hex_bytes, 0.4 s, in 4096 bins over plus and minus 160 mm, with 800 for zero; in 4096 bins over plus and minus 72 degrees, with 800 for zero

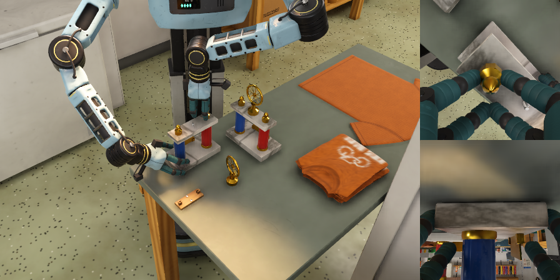R -112 954 963, 60 62 51, -64 0 77, 92, tips 19 -53 131, 19 55 130, -19 44 132, -19 -43 132. L -30 829 1037, 0 100 0, -8 1 -100, 15, tips 19 16 130, 19 -15 130, -19 -5 130, -19 5 131. Base. Camera 985, 0 67 74, 100 0 0

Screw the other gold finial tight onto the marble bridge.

80080080080080080053A8008AF7F28007057DC8007047E28008F97E580D7B58027FF7FB9DDFF5800800800800800800800800800800800800800800800
